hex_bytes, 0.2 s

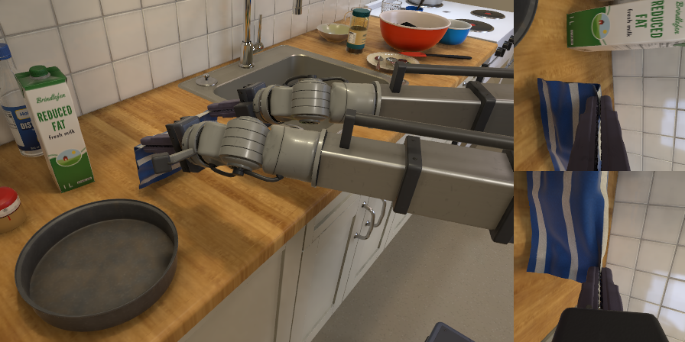R -77 371 713, -73 38 57, -30 -92 23, 2. L -181 371 577, -73 38 57, -30 -93 24, 3. Camera 1398, 2 59 81, 100 -3 0

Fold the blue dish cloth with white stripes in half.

7FF8077FE800800800FFF8007F3807800800800ECF
